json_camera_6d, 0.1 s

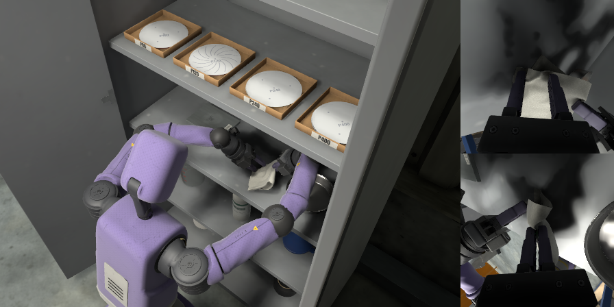R 147 41 1344, -44 21 87, 70 69 18, 3. L 89 39 1409, 68 48 56, 74 -46 -50, 29. Camera 1110, 0 -66 -75
{"right": {"position": [0.147, 0.041, 1.344], "rotation": [0.570, -0.687, 0.451, 0.697, 0.695, 0.178], "gripper": 0.003}, "left": {"position": [0.089, 0.039, 1.409], "rotation": [-0.017, -0.750, 0.662, 0.737, -0.456, -0.498], "gripper": 0.029}}

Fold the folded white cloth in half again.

{"right": {"position": [0.141, 0.031, 1.341], "rotation": [0.571, -0.679, 0.460, 0.648, 0.718, 0.256], "gripper": 0.005}, "left": {"position": [0.089, 0.040, 1.411], "rotation": [-0.018, -0.749, 0.662, 0.739, -0.455, -0.496], "gripper": 0.030}}
